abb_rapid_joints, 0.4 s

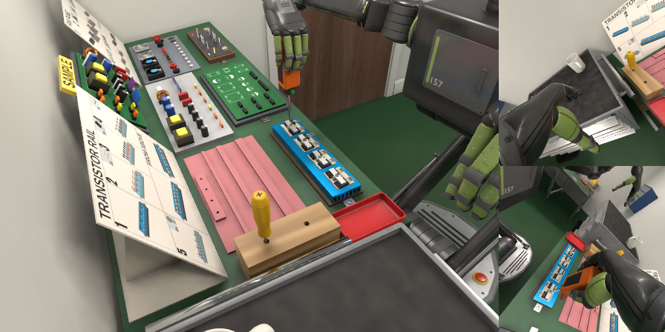R joints 103 66 -69 106 126 -87 -35, 380 -229 1029, 7 0 -100, 10 99 1, 36, tips 17 20 125, 21 70 126, 3 71 126, -13 71 122, -27 64 109. L joints 102 50 -46 98 76 -115 38, 458 288 1124, 0 0 -100, -100 0 0, 96, tips 15 12 123, 21 -106 124, 4 -106 125, -13 -107 122, -28 -104 102. Torso joints 274. Base. Camera 814 425 1431, -30 -67 -68, -87 49 -10
T_ROB_R: MoveAbsJ [103.3,65.8,-68.7,106.2,125.8,-87.4,-34.6], vmax, fine, tool0;
T_ROB_R: g_MoveTo 35.5;
T_ROB_R: Set_thumb [16.8,20.0,124.6];
T_ROB_R: Set_index [20.7,70.2,125.7];
T_ROB_R: Set_middle [3.2,70.8,126.1];
T_ROB_R: Set_ring [-13.2,70.7,121.6];
T_ROB_R: Set_little [-27.5,64.1,109.4];
T_ROB_L: MoveAbsJ [102.1,50.1,-46.4,97.5,76.2,-115.1,38.3], vmax, fine, tool0;
T_ROB_L: g_MoveTo 96.0;
T_ROB_L: Set_thumb [15.0,12.0,123.1];
T_ROB_L: Set_index [21.1,-105.6,124.2];
T_ROB_L: Set_middle [4.0,-106.2,125.3];
T_ROB_L: Set_ring [-12.6,-106.9,121.5];
T_ROB_L: Set_little [-28.1,-104.4,102.2];
Set_torso [274.5];
Set_base [0.0,0.0,0.0];

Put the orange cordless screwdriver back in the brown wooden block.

T_ROB_R: MoveAbsJ [102.2,66.7,-68.8,107.6,125.4,-86.4,-34.8], vmax, fine, tool0;
T_ROB_R: g_MoveTo 20.2;
T_ROB_R: Set_thumb [16.3,63.0,107.6];
T_ROB_R: Set_index [20.2,45.7,117.7];
T_ROB_R: Set_middle [4.1,56.7,121.0];
T_ROB_R: Set_ring [-11.8,64.0,120.4];
T_ROB_R: Set_little [-27.4,64.1,109.4];
Set_base [0.1,-0.2,0.0];
